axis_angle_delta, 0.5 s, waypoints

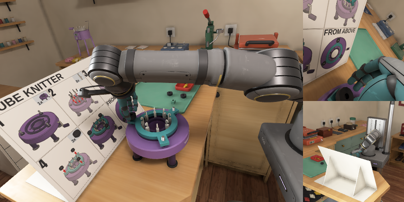R 600 49 131, 0 0 -100, 7 -100 0, 36, tips 13 15 105, 18 64 106, 3 63 105. Base. Camera 419 448 425, 23 -82 -52, -97 -20 -11

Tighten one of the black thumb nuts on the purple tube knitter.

position: -0.1 0.1 0.2; rotation: 0.00 0.00 1.00 54.7; gripper: 3.6; thumb: 0.0 0.0 0.0; index: -0.1 0.1 0.0; middle: 0.0 0.0 0.0
base: 0.0 0.0 0.0
